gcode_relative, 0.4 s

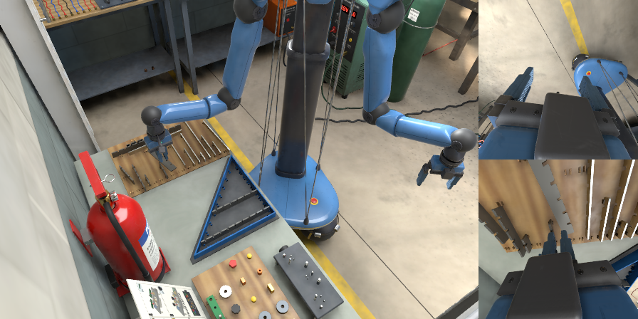R 343 -533 70, 0 0 -100, -67 75 0, 13. L 343 503 111, 0 0 -100, 0 -100 0, 94. Base. Camera 1222 -51 1154, -64 -12 -76, -17 99 -2

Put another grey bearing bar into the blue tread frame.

T1 G91 G1 X23.1 Y0.3 Z-10.5 A-0.1 B0.2 C-1.3 S12.8
